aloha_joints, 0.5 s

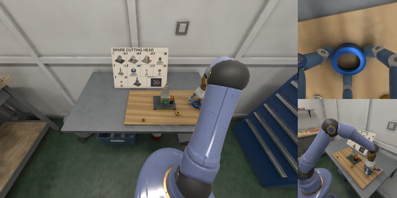R joints 20 33 -7 95 5 53 -166, 502 -212 28, 0 0 -100, -72 69 0, 54, tips 0 -33 147, 32 19 147, -30 18 147. Torso joints 504. Base. Camera 18 147 646, 66 -3 -75, -5 -100 0
[0.353, 0.572, -0.129, 1.660, 0.088, 0.917, -2.895, 0.38, 0.000, -0.033, 0.147, 0.032, 0.019, 0.147, -0.030, 0.018, 0.147, 0.504, 0.000, 0.000, 0.000]

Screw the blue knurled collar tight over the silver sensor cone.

[0.351, 0.554, -0.128, 1.653, 0.084, 0.941, -2.890, 0.27, 0.000, -0.020, 0.143, 0.016, 0.008, 0.141, -0.017, 0.010, 0.142, 0.505, 0.000, 0.000, 0.000]
